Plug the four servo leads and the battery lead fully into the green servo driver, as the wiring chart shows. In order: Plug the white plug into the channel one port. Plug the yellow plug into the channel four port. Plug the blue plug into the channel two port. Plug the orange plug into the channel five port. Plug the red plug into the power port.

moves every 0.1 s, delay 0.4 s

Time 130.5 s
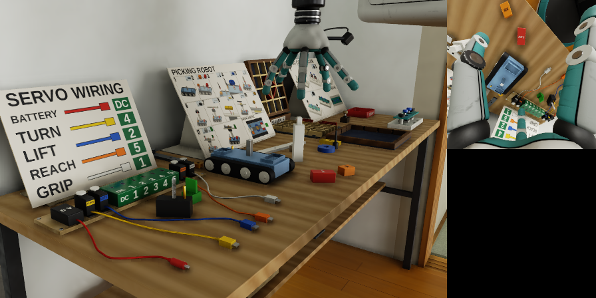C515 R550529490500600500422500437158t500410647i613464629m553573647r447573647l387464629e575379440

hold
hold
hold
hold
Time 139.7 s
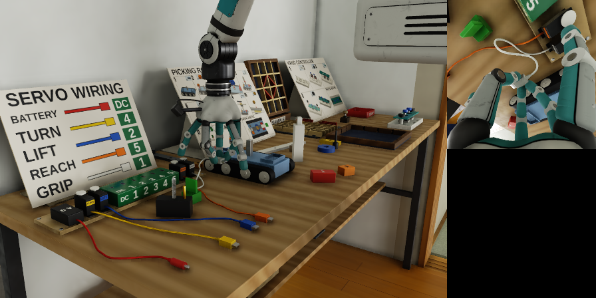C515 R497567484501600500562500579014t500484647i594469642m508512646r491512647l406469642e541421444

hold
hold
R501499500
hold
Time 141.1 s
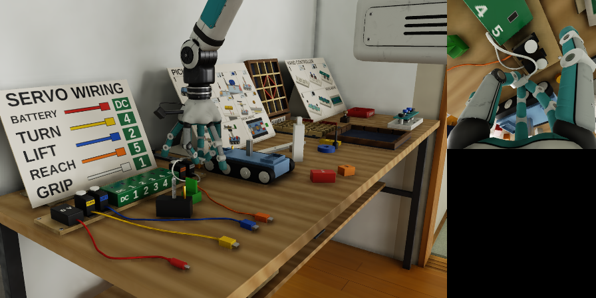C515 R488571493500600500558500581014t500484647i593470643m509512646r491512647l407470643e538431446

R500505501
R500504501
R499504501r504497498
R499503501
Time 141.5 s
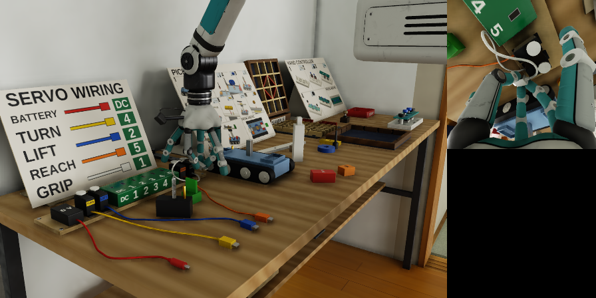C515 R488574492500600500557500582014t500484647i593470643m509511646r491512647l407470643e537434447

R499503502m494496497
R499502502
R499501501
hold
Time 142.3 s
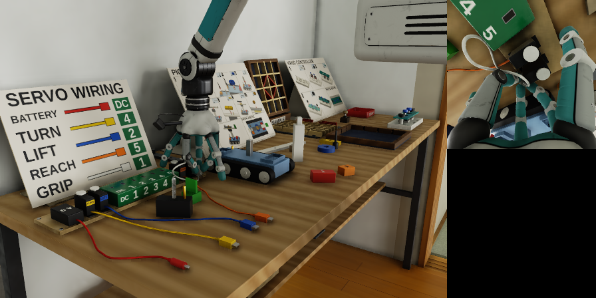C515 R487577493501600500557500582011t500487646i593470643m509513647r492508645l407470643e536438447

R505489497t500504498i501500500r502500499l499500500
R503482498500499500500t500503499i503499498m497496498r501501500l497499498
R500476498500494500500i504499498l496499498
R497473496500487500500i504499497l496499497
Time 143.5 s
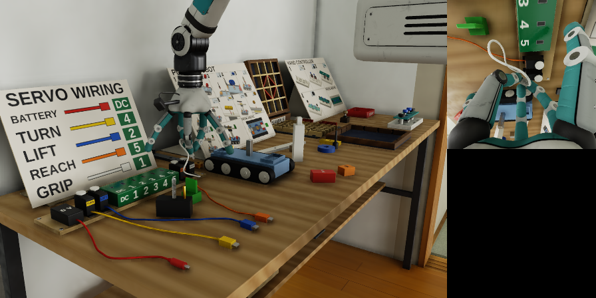C515 R481563488499600500499500600011t500487646i598468640m509514647r493509645l402468640e537426442

R491505493500472501500
R494505495500480501500
R497502498500490501500
hold
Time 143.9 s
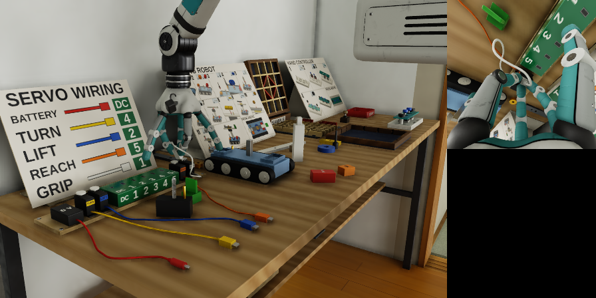C515 R474563483498600498442501581011t500487646i595469642m510513647r493509645l405469642e534428440

hold
R502499499500500500500
hold
hold
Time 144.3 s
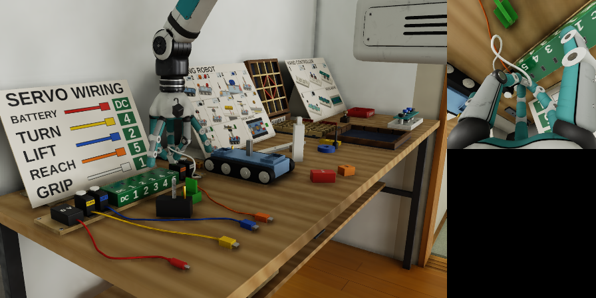C515 R472565482498600497423500564011t500487646i593470643m510513647r493509645l406469643e532431439

Rt500504498i500500501m495493496l501500500
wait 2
R501503501500499500500
R501507502500497500500
R502509503500497500500
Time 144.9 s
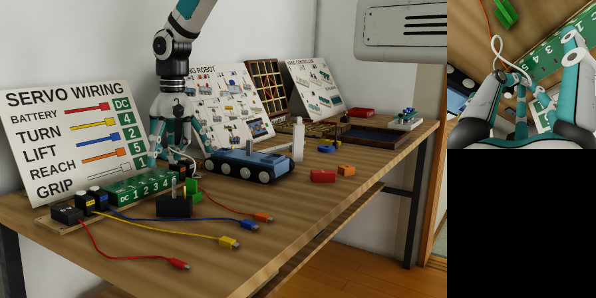C515 R472565482498600497423500564011t500487646i594470643m509513647r493508645l406470643e532431439

R502507503500498501500
R502503503
R504500503
R504498503
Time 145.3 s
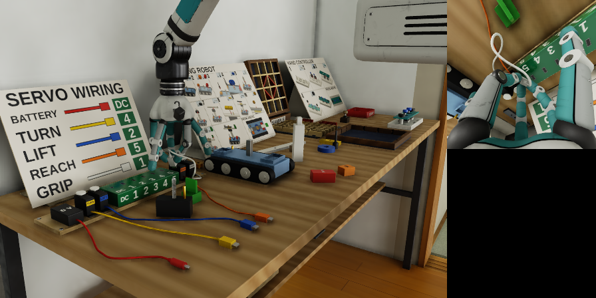C515 R472568482499600497422501562011t500487646i594470643m509513647r493508645l407470643e531433440

R504497504
R504497504
R505497504
R505498504
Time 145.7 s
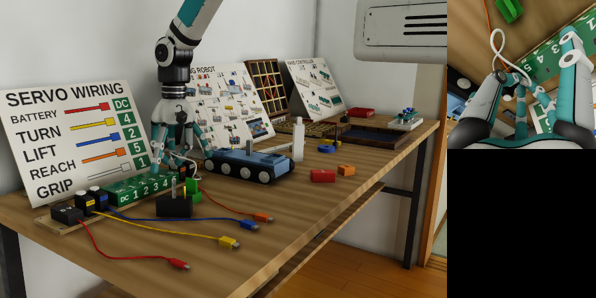C515 R472569483498600497421500561011t500487646i594470643m509513647r493508645l407470643e532435441

R505499504
R504500504
R504501504t500505498i500500499m497494497
hold
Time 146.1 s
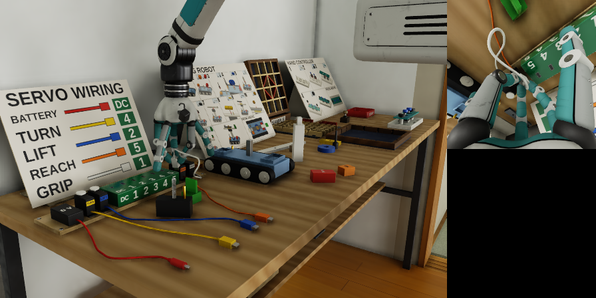C515 R474568485498600497421500561010t500487646i594470643m509513647r494508645l407470643e532434442

R503500501
hold
hold
hold
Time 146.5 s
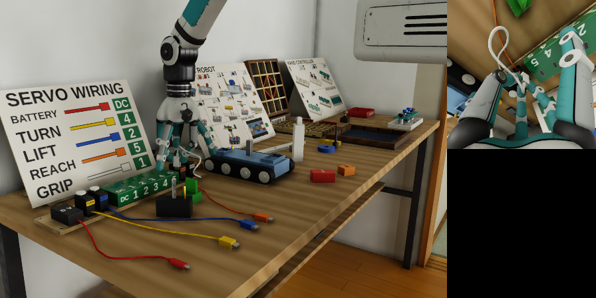C515 R475569487498600497421500561010t500487646i593470643m508513647r494508644l407470643e533434443

R500498498t500511493i502499499m493489493r504495496l498499499
R499495497t500519487m489482488r508488491
R498489496t500525482i500500501m486478483r511485487l500500501
R497485495i497501502l503501502
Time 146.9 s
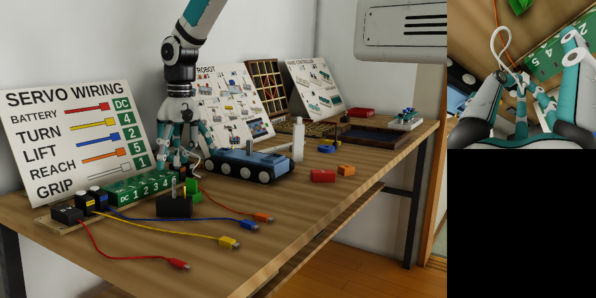C515 R475569487498600497421500561010t500487646i593470643m508514647r494508644l407470643e533434443

R490486489500502500500t500518488i495502503m489481487r507492493l505502503
R483491480500505500500t500515490m490482489r506494495l503501502
R474494471499508500500i497501501l503501501
R468495466499509500500m490482488
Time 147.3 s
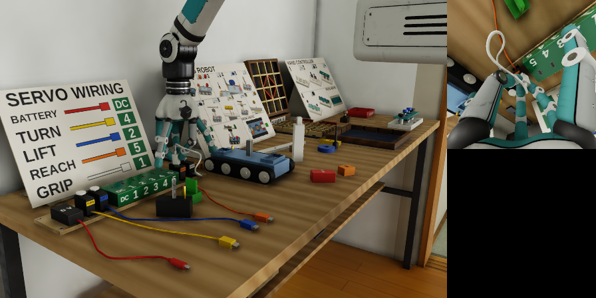C515 R474566486498600497421500561005t500490645i595469642m508514647r496504642l405469642e533433442

R465494464499510500500t500517489m489481487r507493494l501500500
R466494463499510500500t500519487m488479485r508491492l501500500
R471495468499508501500t500521484m487477483r510490490
R477497475499507501500t500520485i499500501m487478484r509491491
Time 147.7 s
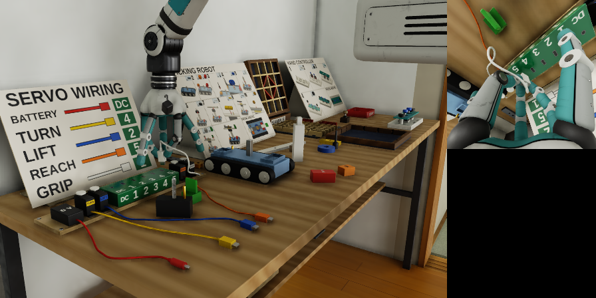C515 R465563476498600497427501568006t500490645i590471645m508515648r495504642l410470645e530431437

R486500484t500515490m490482488r506494495l501501501
R493505491500502501500t500516489m489481487r507494494
R497508496500501501500t500519487m488479485r508492492
R499509498t500521484m487477483r509490490l499500500
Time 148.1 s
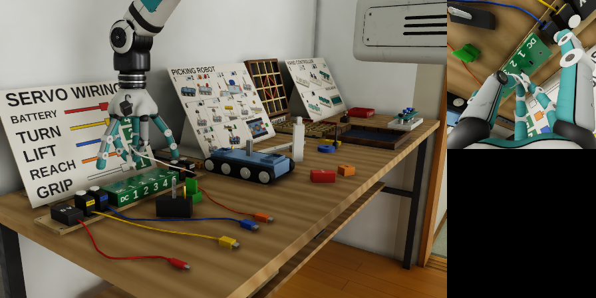C515 R452561463497600496435501576005t500490645i589471645m508515647r496503642l411471645e524434429

R501506499t500522483m486476482r510489489
hold
Rt500522484r510490490
hold
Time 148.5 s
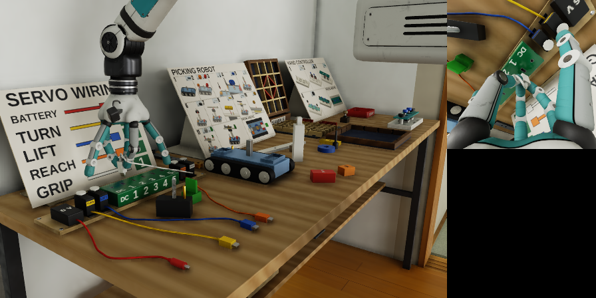C515 R448564459497600496439501579005t500490645i589471646m508515647r496503642l412471646e522437427

R501499500
hold
hold
hold
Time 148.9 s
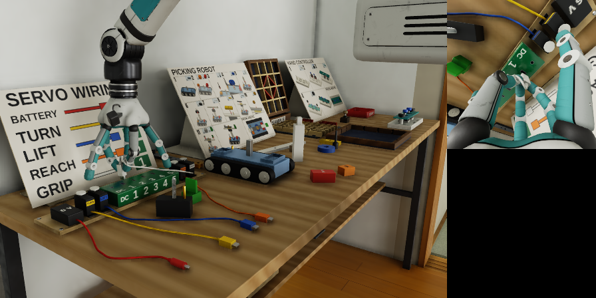C515 R448566459497600496439501579005t500491644i589471646m507515647r495502641l410471645e522438427

hold
hold
Rt500519486m488478484r509492492
Rt500515490m490482488r506496495
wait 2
R502500499501501502500
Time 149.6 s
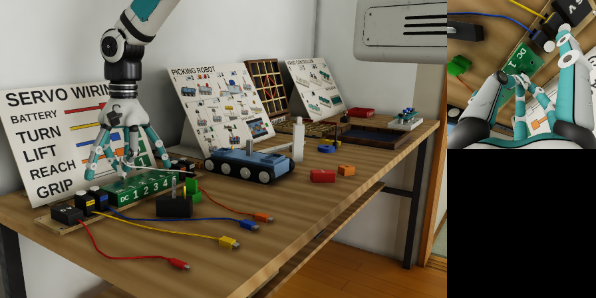C515 R448566459497600496439501579005t500491644i589471646m507515647r495502641l410471645e522438427

R502501499502501504500
R503502499502501506500
R503502499502501505500
R503502499501501503500
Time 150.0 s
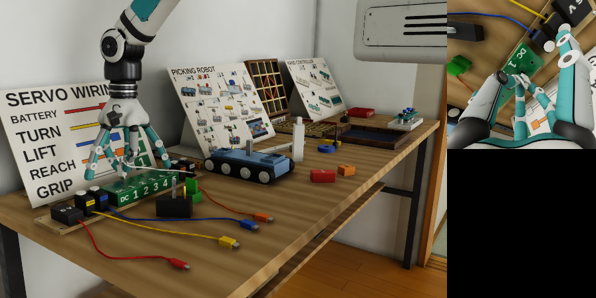C515 R448566459497600496439501579006t500490644i589471646m507515647r495503641l410471645e522438427

R501502499
R501503500
R501503500
R502503499
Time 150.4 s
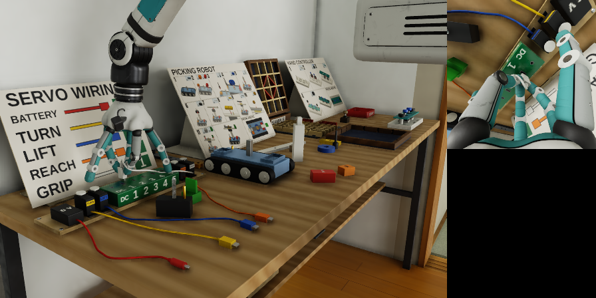C515 R448567459490599499440494580006t500490644i589471646m507515647r495503641l410471645e522435426

R502504499
Rt500517488m489479486r508494494
Rt500520486m488478484r509492492
Rt500522484m487476483r511490491
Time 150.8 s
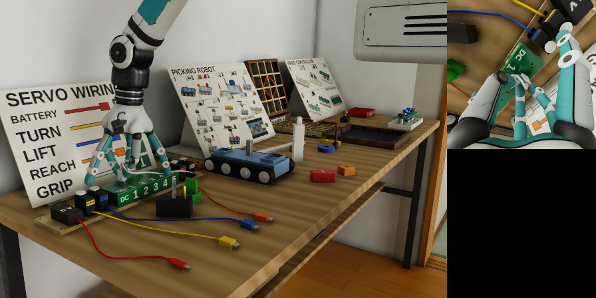C515 R448569459489599499440494580006t500491644i589471646m507515647r495503641l410471645e522436427

hold
R502502499
R503504499501500501500
R503507498502500503500
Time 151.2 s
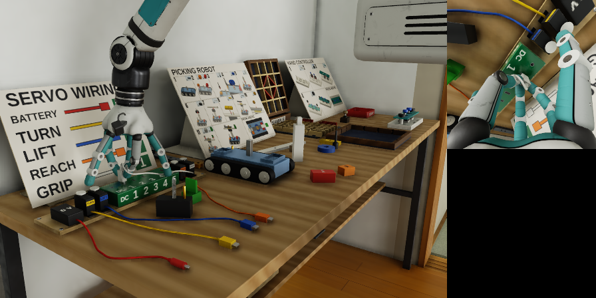C515 R448569459489599499440494580005t500491644i589471646m507515647r495502641l410471645e522436427

R504508497503500504500
R504508497503500503500
R503508498
R503508498500500500500
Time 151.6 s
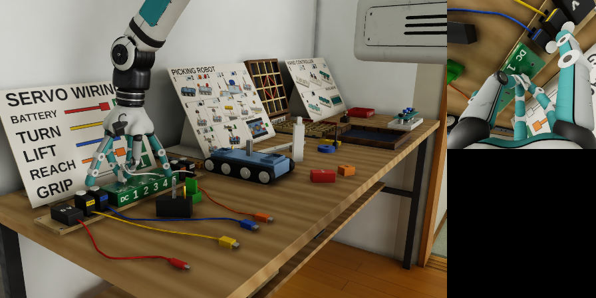C515 R448569459487599500440492580005t500491644i589471646m507515647r495501641l410471645e522436427

hold
hold
R502505499499500498500
R502505499499500497500
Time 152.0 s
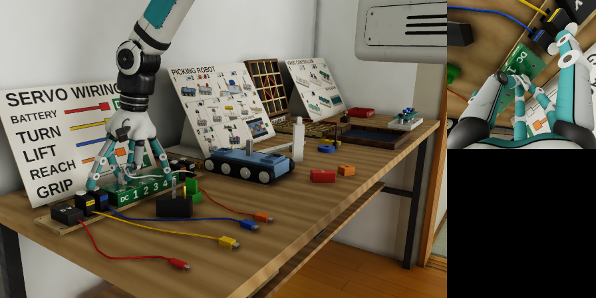C515 R449571458484599504441487580005t500492644i589471646m507516647r495501641l410471645e522435426

R502506499499500497500
R502507499499500497500
R502507499499500497500
hold
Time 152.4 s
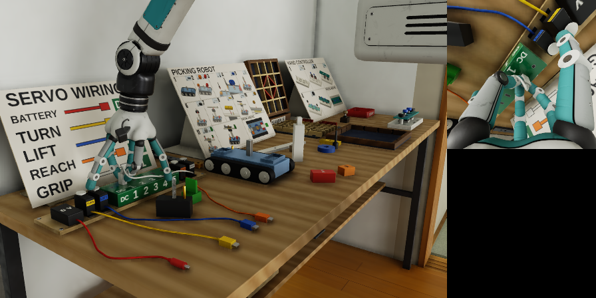C515 R449571458485599503441488580005t500492644i589471646m507516647r495501641l410471645e522435426

hold
R502503499
R501500500
R501500500
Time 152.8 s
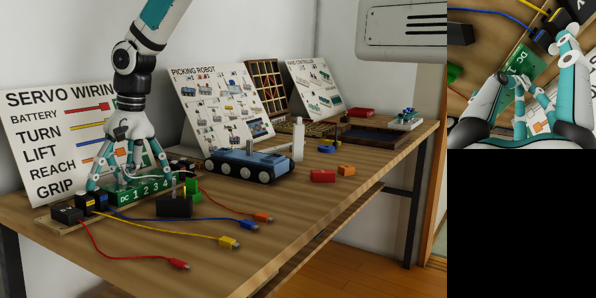C515 R449571458487599502440491580005t500492644i589471646m507516647r495501641l410471645e522437426

hold
hold
Rt500492499m504505500r496505501
Rt500491499
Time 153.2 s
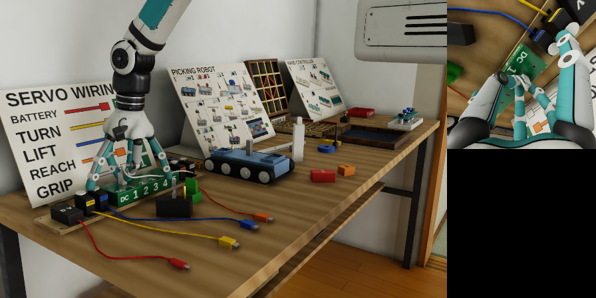C515 R449571458488599502440492580005t500492644i589471646m506516647r495501641l410471645e522437426

Rt500491499m504506500r496506501
Rt500489500m504506500r496506501
Rt500493503m505504500r497507501
Rt500495504m504501500r497509503
Rt500497505m503499500r496511504
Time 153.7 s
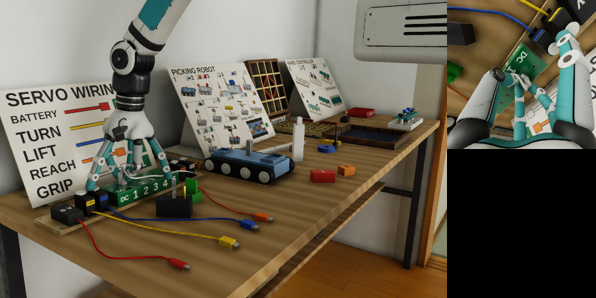C515 R448571458488599502440492580010t500488642i589471646m508518647r493503641l410471645e522437426

Rm502498500r496509504
Rt500497502
Rr499503501
hold
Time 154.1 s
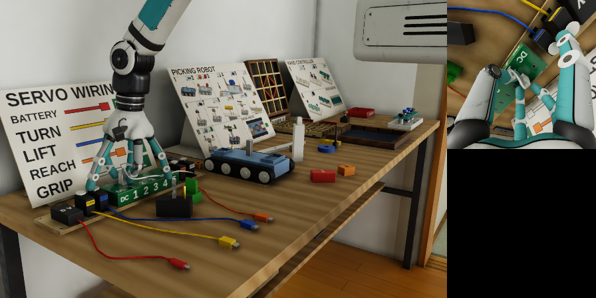C515 R448571459488599502440492580026t500481644i589471646m514523647r489512644l410471645e522437426

hold
R502490499t500496501i524492484m498497499r501499500l479493486
R503480499l477492484
R504473497t500496502l481494486
R506473494500502500500t500496502m499499500l493498494
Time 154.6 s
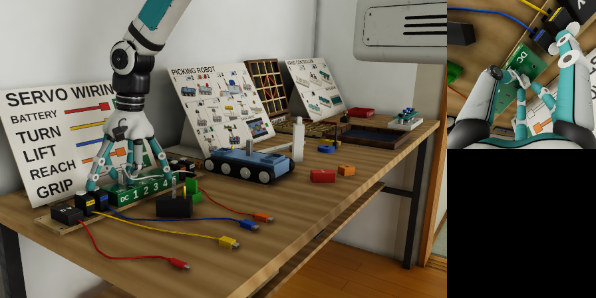C515 R448571458489599502440492580031t500480646i589471646m515521647r486519647l410471645e522437426

R513476484500508499500l497499497
R523481474499516499500l498499498
R533485463499523498500t500494502i501500499
R538488455498528498500t500492502
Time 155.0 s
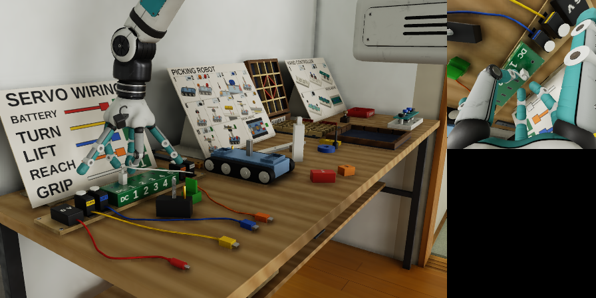C515 R450563458488599502440491580029t500479646i611464631m513519646r486519647l390464632e523431425

R543498454498531497500t500496501
R544506456498532497500t500501499
R544510456498532498500t500503499i502499498
R544512455497531498500t500504499
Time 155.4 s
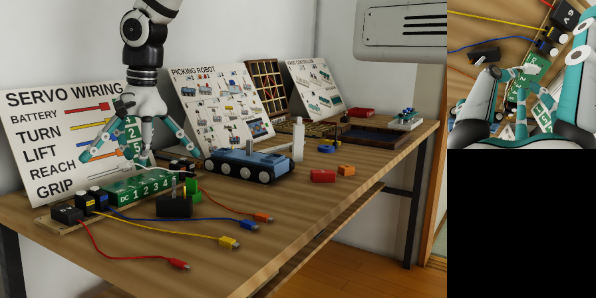C515 R460557446491600504462493592031t500476647i612464630m513519647r486518647l388463630e527418420

R543514456497530498500
R541517458497529498500i501500499
R538521462498527498500
R533523467498523499500
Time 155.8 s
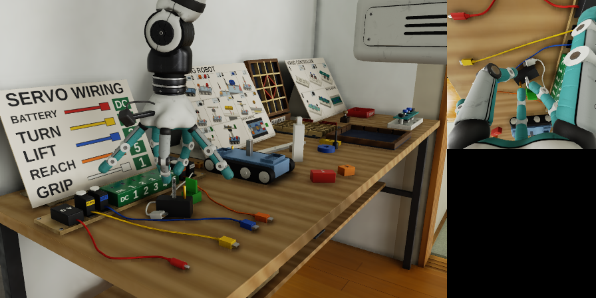C515 R478560427496600504508496600031t500476647i612464630m513519647r486518647l388463629e529409411

R525519475498518500500
R518514483498512500500
R510507491499506500500
R505502497
